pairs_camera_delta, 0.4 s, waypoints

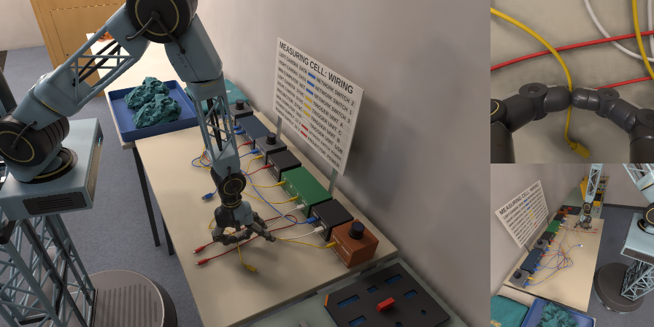R -27 251 1124, 7 77 64, 96 -22 16, 0, tips 0 -12 157, 30 101 173, 0 8 159, -30 110 169. Base. Camera 909, 1 -79 -62

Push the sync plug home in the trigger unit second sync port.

position x=+0 y=+0 z=+0 grip=+27 thumb thumb_x=+0 thumb_y=-14 thumb_z=+1 index index_x=+0 index_y=+24 index_z=-17 middle middle_x=+0 middle_y=+16 middle_z=+1 ring ring_x=+0 ring_y=+15 ring_z=-12 | base forward=+0 left=+0 turn_left=+0.0
